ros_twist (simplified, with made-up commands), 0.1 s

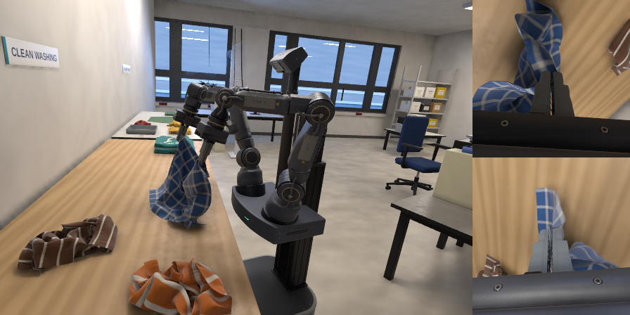R 442 -156 1053, 32 -7 -94, -94 2 -33, 3. L 425 147 1048, 33 -5 -94, 91 28 30, 2. Base. Camera 692 1012 1318, -40 -87 -28, -91 40 7

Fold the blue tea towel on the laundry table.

right_twist: {linear: {x: -0.033, y: -0.009, z: 0.084}, angular: {x: -0.07, y: -0.17, z: 0.03}}
right_gripper: {position: 0.001}
left_twist: {linear: {x: 0.005, y: 0.034, z: 0.088}, angular: {x: 0.15, y: -0.23, z: -0.53}}
left_gripper: {position: 0.000}
cmd_vel: {linear: {x: 0.000, y: 0.000}, angular: {z: 0.00}}
